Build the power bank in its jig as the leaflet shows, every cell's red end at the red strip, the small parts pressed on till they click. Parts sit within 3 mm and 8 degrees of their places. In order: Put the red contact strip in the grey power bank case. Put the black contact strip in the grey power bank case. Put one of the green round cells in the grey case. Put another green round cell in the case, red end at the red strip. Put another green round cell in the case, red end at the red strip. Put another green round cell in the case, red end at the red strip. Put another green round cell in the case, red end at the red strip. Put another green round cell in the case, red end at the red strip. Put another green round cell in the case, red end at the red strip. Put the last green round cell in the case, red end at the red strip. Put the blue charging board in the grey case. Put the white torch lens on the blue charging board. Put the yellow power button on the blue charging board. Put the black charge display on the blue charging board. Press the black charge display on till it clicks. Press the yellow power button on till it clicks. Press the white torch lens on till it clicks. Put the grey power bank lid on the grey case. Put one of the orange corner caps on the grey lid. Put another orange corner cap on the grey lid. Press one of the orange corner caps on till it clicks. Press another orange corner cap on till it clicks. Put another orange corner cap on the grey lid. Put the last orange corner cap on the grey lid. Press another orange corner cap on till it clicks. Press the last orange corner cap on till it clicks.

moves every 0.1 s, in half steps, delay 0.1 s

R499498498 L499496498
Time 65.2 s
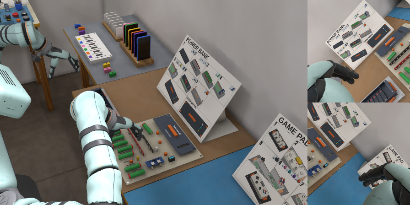C540 R477687433500600500587500549081t513490603i518589604m503589605e473661351 L418685516500600501413500451081t513510603i518411604m503410605e344672547

R496492497 L496492497
R495482496e495484498 L495482496e495484496
R495468496502500499500e491468496 L495470496502500499500e489466492
R494456497e488456495 L493456495e486454492
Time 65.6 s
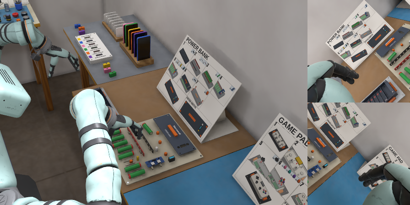C540 R476683433500600500587500549081t513490603i518589604m503589605e471658350 L418681516500600501413500451081t513510603i518411604m503410605e343668546

R494450497e486450499 L493450495e491450491
R496446497499500498500e486450499 L496444497499500498500e496450493
R499448498e486450499 L502448499e496450493
R502456499e486452496 L502456499e493452492
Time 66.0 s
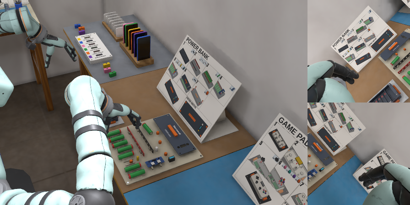C540 R475672433501600500587499549081t513490603i518589604m503589605e468646349 L417670515501600501413501451081t513510603i518411604m503410605e340656544

R502460499e489456497 L499458498e494454494
R499456498e489456497 L499456498502500499500e494454494
R497456499502500499500e489454497 L499456498e496454493
R497458499e489454497 L499456498e496454493
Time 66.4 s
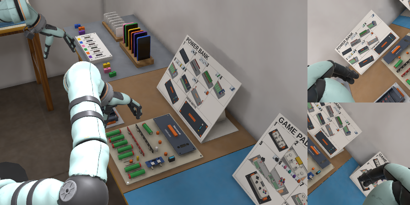C540 R476663433501600500587499549081t513490603i518589604m503589605e465636348 L417661515501600501413501451081t513510603i518411604m503410605e339646542

R499458498e490454499 L499456498e494454494
R501454497e490454499 L499456498e496452493
R502452499e488452500 L499454498e496452493
R500458500e491456500 L500456500500500500500e497456495
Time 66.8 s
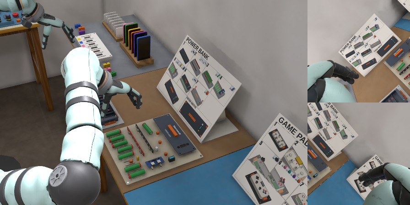C540 R476653433501600500587499549081t513490603i518589604m503589605e462625348 L417651516501600501413501451081t513510603i518411604m503410605e337635540

R499458498500500500500e491456500 L500458500e499456494
R499460498e491456500 L499460498e497456495
R500460500e491456500 L499458498500500500500e497454495
R500462500e494458501 L500462500e499456494
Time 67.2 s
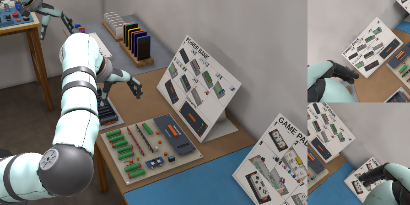C540 R476644433501600500587499549081t513490603i518589604m503589605e460615348 L418642516500600501413501451081t513510603i518411604m503410605e336625539

R499470498501500502500e496462500 L502470499e498460497
R502482499e497474499 L500482500e498474497
R502494499500500500500 L499492498500500500500e503490498
Le504502500
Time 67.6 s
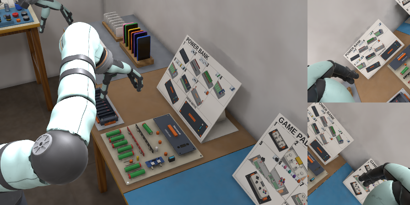C540 R477641433500600500587500549081t513490603i518589604m503589605e459609347 L418639516500600501413500451081t513510603i518411604m503410605e335619539

hold
L499494498
hold
B501500499
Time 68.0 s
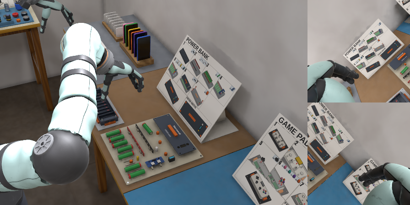C540 R477641433500600500587500549081t513490603i518589604m503589605e459609348 L418639516500600500413500451081t513510603i518411604m503410605e335620539

B508501492
B521503481
B534504470
B545504461
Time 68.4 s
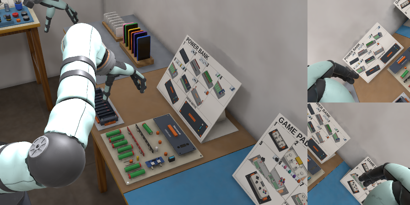C540 R482640430501600501590499544081t513490603i518589604m503589605e462609347 L428638516501600501410501456081t513510603i518411604m503410605e349620545

B552505454
B554505451
B553505453
B548505458
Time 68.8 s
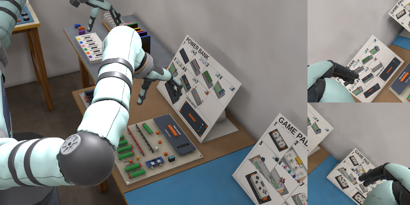C540 R507642427499600500595501531081t513490603i518589604m503589605e472609345 L466640520500600500405500469081t513510603i518411604m503410605e388620557

B538504466
B526503476
B512501489
hold
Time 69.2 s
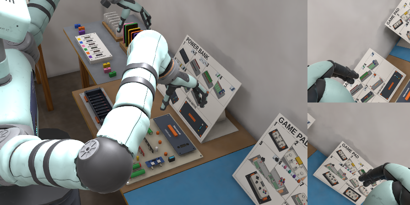C540 R517641422500600500597500524081t513490603i518589604m503589605e476609343 L483639517500600500403500477081t513510603i518411604m503410605e407619561

hold
hold
hold
hold
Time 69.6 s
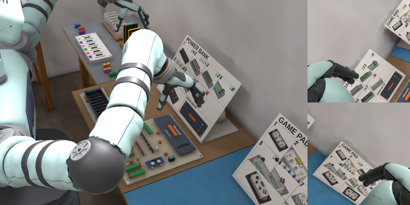C540 R515640421500600500597500524081t513490603i518589604m503589605e476609344 L481638517501600501403501476081t513510603i518411604m503410605e408619561

hold
hold
hold
L492496498
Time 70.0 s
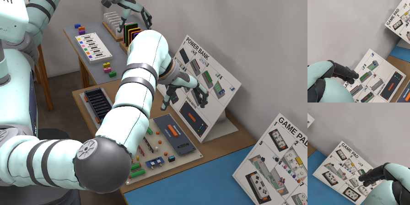C540 R516641422500600500597500524081t513490603i518589604m503589605e476609344 L482639517500600500403500476081t513510603i518411604m503410605e408619561

L502506499500498500500
L523534503501490502500
R503500501 L544576510502482503500
L560622513503474505500e546532497
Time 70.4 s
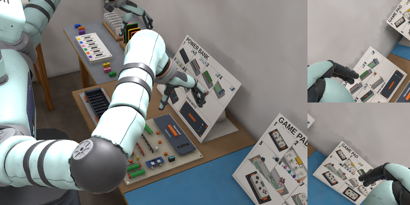C540 R516641422500600500597500524081t513490603i518589604m503589605e476609344 L486647518499600501405499469081t513510603i518411604m503410605e412622561

L560666510504472503500e554546495
L548698503508474498500e561566494
Re500500500 L523718492510480497500e562578488
L496722477506490494500e556586485
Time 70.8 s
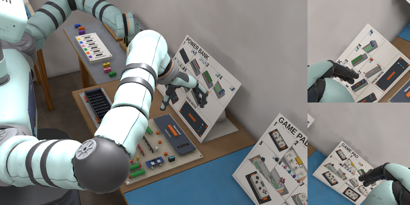C540 R516641422500600500597500524081t513490603i518589604m503589605e476609344 L497689519496600505412499452081t513510603i518411604m503410605e425635559

L471714461502500495500e548590483
L452686451497506495500e534586483
L442652450493510495500e524576482
L445608455491510496500e515556485
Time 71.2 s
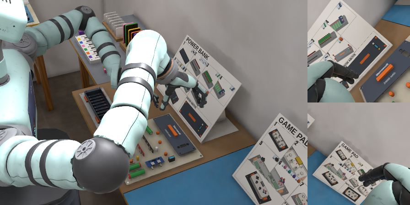C540 R516641422500600500597500524081t513490603i518589604m503589605e476609344 L489731510499600504411501454081t513510603i518411604m503410605e433653555

L460564470493508499500e507536492
L481524486496504500500e501516497
Le500504500
hold
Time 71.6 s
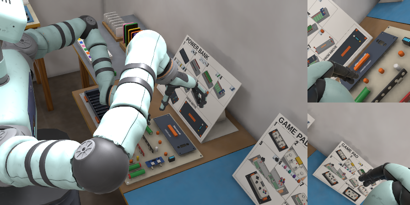C540 R516641422500600500597500524081t513490603i518589604m503589605e476609344 L484739506500600501410500457081t513510603i518411604m503410605e434658554

L498498501
R498496497 Lt500499500i500501500m500502500
R509498475 L494512501t500493501i500507501m500507500
R521498447 L490532503t500489501i500512501m500512500
R527498434 L491544500500498500500t500485501i500514501m500512500
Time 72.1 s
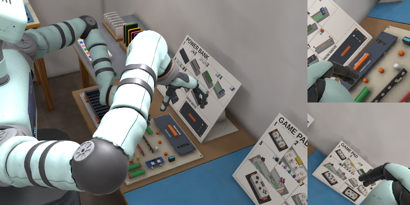C540 R518641418500600500597500524081t513490603i518589604m503589605e474611340 L484742507500600500410500457078t513506604i518416605m503415605e434660554

R529498433 L495548498t500487500i500512500m500512500
R519498455 L497544499t500488500i500511500m500512500e507528487
L498532501t500488500i500511500m500512500
L498516501t500487500i500512500m500512500
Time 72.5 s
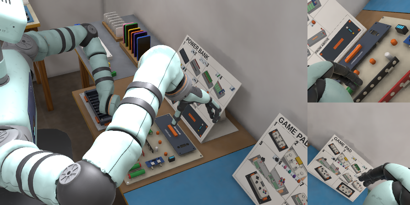C540 R523641407500600501597500524081t513490603i518589604m503589605e471613334 L483752506500600501410500457047t513490605i518432606m504430605e434667552

R497496504 L498504501t500489500i500508500m500511500
Lt500495499i500504499m500502499
Lt500501500i500502500m500501500
Lt500501500i500501500m500501500
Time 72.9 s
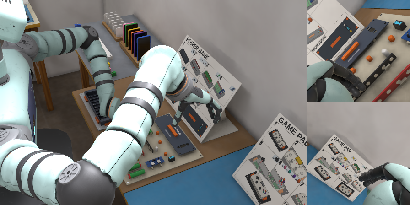C540 R523641407500600500597500524081t513490603i518589604m503589605e471613334 L483754507500600500410500457026t513479604i518441605m504440605e434667552

Lt501490498i500507499m500505500
R497496499 Lt500499500i500501500m500501500
R496494500 L497494499t500496500i500503500m500501500
Lt499503501i500498500
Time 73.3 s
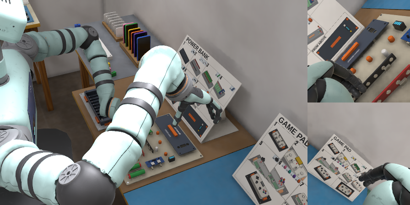C540 R523641407500600500597500524081t513490603i518589604m503589605e471613334 L483754506500600501410500457020t513476604i518445605m504443605e434667552

Li500499500m500501500
hold
hold
L497512502
L497526504
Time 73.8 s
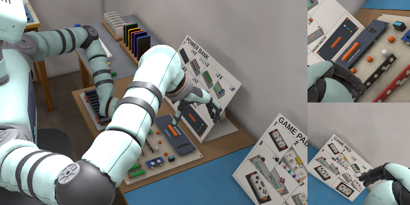C540 R523641407500600500597500524081t513490603i518589604m503589605e471613334 L483754506500600501410500457022t513478605i518444605m504443605e434668552

L497526502
L497518499
L497508499
L498500501
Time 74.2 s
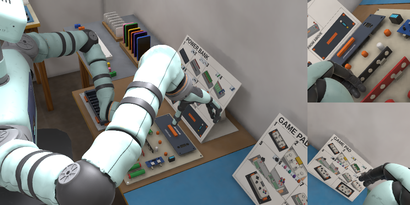C540 R523641407500600500597500524081t513490603i518589604m503589605e471613334 L483759507500600500410500457022t513478605i518444605m504443605e434671551

hold
hold
Lt500497500i500502500m500502500
Lt500495500i500504500m500505500
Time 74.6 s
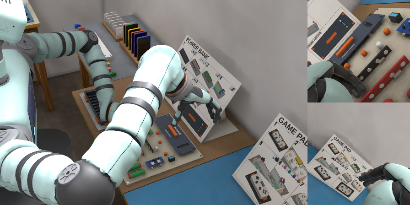C540 R523641407500600500597500524081t513490603i518589604m503589605e471613334 L483759507500600500410500457022t513478605i518444605m504443605e434671551

Lt500495500i500504500
Lt500495500i500505500m500505500
Lt500495500i500505500m500505500
Lt500495500i500505500m500505500
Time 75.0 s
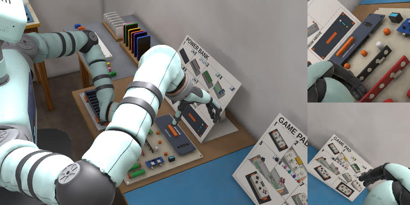C540 R523641407500600500597500524081t513490603i518589604m503589605e471613334 L483759507500600500410500457011t513472605i518449605m504449605e434671551

Lt500495500i500505500m500505500
Lt500495500i500505500m500505500
Lt500500499i500505500m500505500
Lt500494498i500503499m500501499
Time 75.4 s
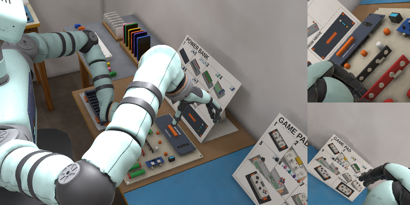C540 R523641407500600500597500524081t513490603i518589604m503589605e471613334 L483759507500600500410500457001t513468605i518454606m504455606e434671551

Lt502483493i499509495m500504497
Lt503473487i499514492m500507495
Lt504472485i499516491m501508495
Lt504473486
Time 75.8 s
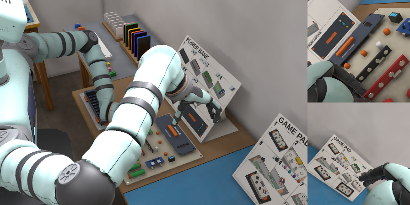C540 R523641407500600500597500524081t513490603i518589604m503589605e471613334 L483759507500600500410500457000t512466604i515456604m503456604e434671551

hold
hold
Li500516492m499508496
hold
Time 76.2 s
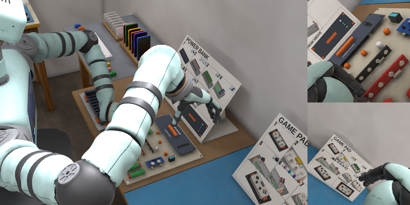C540 R523641407500600500597500524081t513490603i518589604m503589605e471613334 L483759507500600500410500457000t513466604i516456604m505456604e434671551

L499494498
L499476498
L497456504e500468512
L484442525e482452526
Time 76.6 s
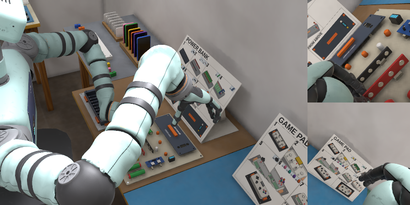C540 R523641407500600500597500524081t513490603i518589604m503589605e471613334 L483756507500600501410500457000t513465604i518456605m503455605e434668552

L466442551e457444542
L453462576e435448548
L444484593e421456547
L439494600e415458541
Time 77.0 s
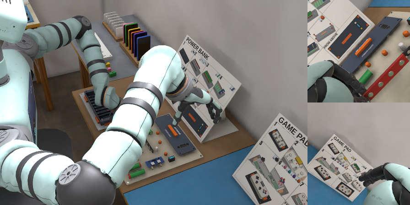C540 R523641407500600500597500524081t513490603i518589604m503589605e471612334 L475746520500600500410500457000t513465604i518456605m503455605e420656562

R497498499 L439500600e415464532
L439498600e415460524
L439496600e422458516
L439496600
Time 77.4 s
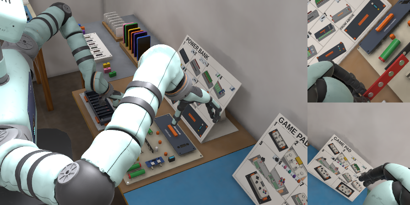C540 R523641407500600500597500524081t513490603i518589604m503589605e471613334 L462746542500600500410500457000t513465604i518456605m503455605e401647568

L439498600
L444504593
L453512579
L469520552
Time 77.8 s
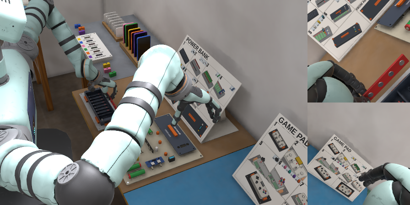C540 R523641407500600500597500524081t513490603i518589604m503589605e471613334 L450747563500600500410500457000t513465604i518456605m503455605e389643568

L484524525
L493516508
hold
hold
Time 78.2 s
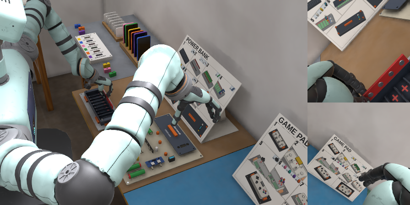C540 R523641407500600500597500524081t513490603i518589604m503589605e471613334 L447752569500600500410500457000t513465604i518456605m503455605e389645568

hold
L496498497504498491500
L494502497507498484500
L494506497505500488500
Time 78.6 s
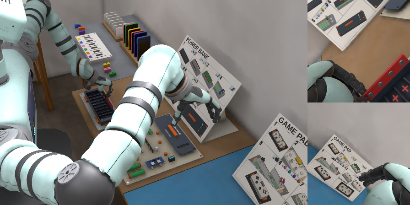C540 R523641407500600500597500524081t513490603i518589604m503589605e471613334 L446752568504600502410504456000t513465604i518456605m503455605e387646568

L497508499
L499506503502500499500t503475487m501509495
L498502505
L499504503
